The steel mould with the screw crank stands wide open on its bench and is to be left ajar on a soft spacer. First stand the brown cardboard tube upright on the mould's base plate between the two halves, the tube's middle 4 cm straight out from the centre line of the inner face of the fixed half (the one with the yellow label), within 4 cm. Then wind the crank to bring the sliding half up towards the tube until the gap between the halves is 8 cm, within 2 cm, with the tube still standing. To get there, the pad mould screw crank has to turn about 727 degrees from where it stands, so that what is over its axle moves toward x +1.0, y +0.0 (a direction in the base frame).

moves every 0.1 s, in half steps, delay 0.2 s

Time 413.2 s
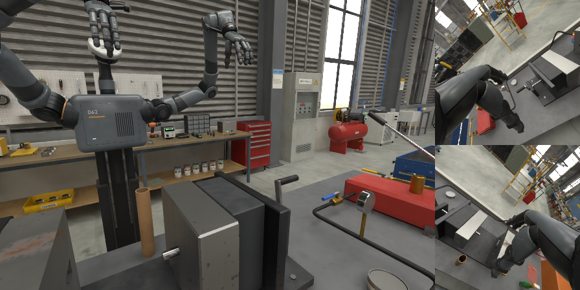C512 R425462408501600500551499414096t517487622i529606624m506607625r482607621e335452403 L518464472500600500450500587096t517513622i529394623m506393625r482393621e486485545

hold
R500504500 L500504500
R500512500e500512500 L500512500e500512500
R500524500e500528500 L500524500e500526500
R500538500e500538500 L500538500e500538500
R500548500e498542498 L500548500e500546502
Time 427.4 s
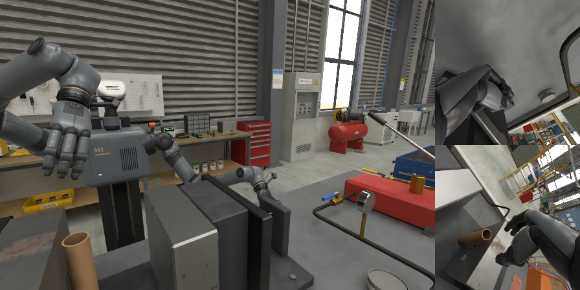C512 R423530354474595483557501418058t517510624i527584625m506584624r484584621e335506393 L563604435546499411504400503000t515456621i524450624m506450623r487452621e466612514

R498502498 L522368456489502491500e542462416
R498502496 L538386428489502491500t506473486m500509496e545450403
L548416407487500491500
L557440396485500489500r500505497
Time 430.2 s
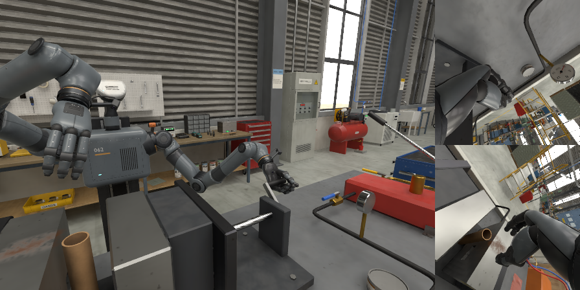C512 R422530354474595482557500418058t517510624i527584625m506584624r484584621e334506393 L571572421545484412496401516000t515456621i524449625m506448624r487452620e478600497

L525510447491500495500t501522502m500486500
L512516475t500514500m500493499r499492499
L503518490500500502500m500496500
Lt500504500
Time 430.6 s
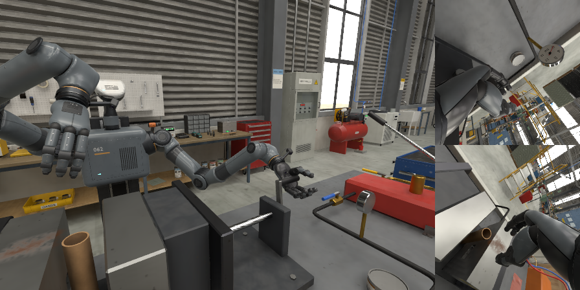C512 R422530354474595482557500418058t517510624i527584625m506584624r484584621e334505393 L577568411544476413491403522036t517481624i526428625m506429624r485429621e480595490

L499516494i500499500r500498500
L493518509t501506500i501493500m500494500r499493500
L483520532t501510499i501490500m500490500r499490500
L471522557
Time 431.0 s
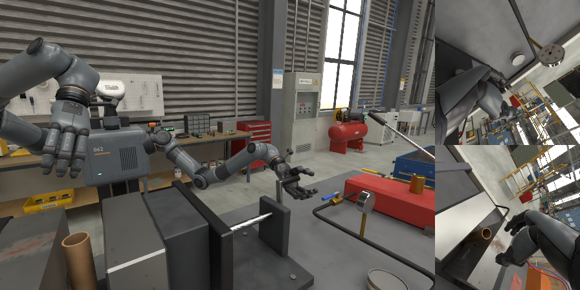C512 R422530354474595483557500418058t517510624i527584625m506584624r484584621e334505393 L576569412544477413491403521048t517488623i526424625m506424625r485423621e480596490

L463518576t500505500
L460514588t499498501e467546559
L458514590t499496501
L461514578
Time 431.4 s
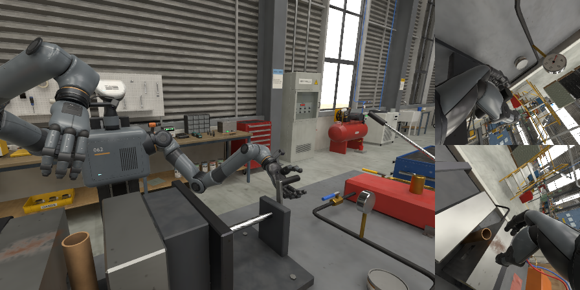C512 R422530354474595483557500418058t517510624i527584625m506584624r484584621e334505393 L568572428544477413491403522060t517493623i527417625m506417625r484417621e474605499

L468512561t500497500
L481510538
R498500498 L491506513
hold
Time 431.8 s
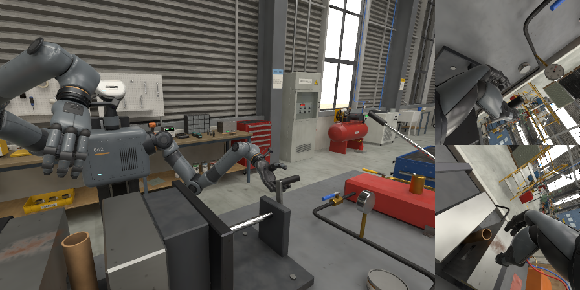C512 R422530354474595483557500418058t517510624i527584625m506584624r484584621e334505393 L563574439544476413491403522056t517490624i527417625m506417625r484417621e468610508

L500504500
hold
hold
hold
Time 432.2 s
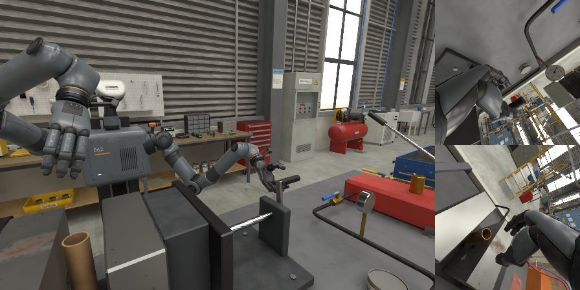C512 R422530354474595483557500418058t517510624i527584625m506584624r484584621e334505393 L563574439544477413492403522056t517490624i527417625m506417625r484417621e468610508

hold
hold
hold
hold
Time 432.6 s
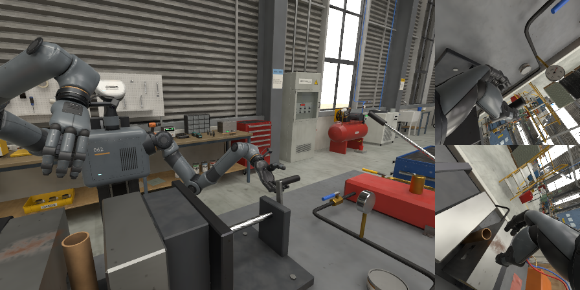C512 R422530354474595483557500418058t517510624i527584625m506584624r484584621e334505393 L563574439544477413492403522056t517490624i527417625m506417625r484417621e468610508

hold
hold
hold
hold
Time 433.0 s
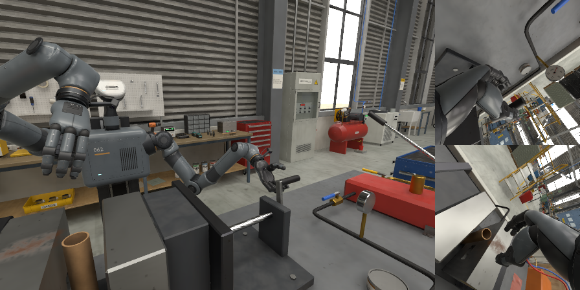C512 R422530354474595483557500418058t517510624i527584625m506584624r484584621e334505393 L563574439544477413492403522056t517490624i527417625m506417625r484417621e468610508

done
